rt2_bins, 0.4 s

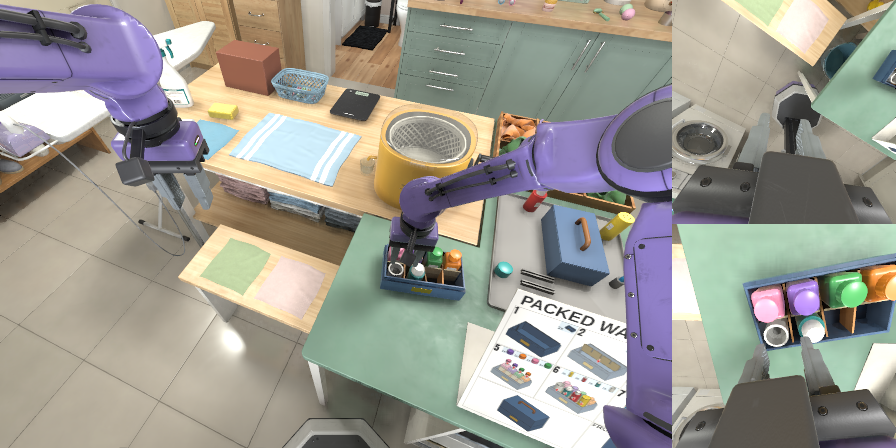R 507 -164 119, 0 0 -100, -16 -99 0, 41. L 449 226 391, 0 -1 -100, 0 -100 1, 35. Base. Head 0 52. Camera 125 0 739, 62 0 -79, 0 -100 0

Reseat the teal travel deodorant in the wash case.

0 124 108 132 128 128 128 144 128 128 128 128 128 128 161 128 128 128 128 128
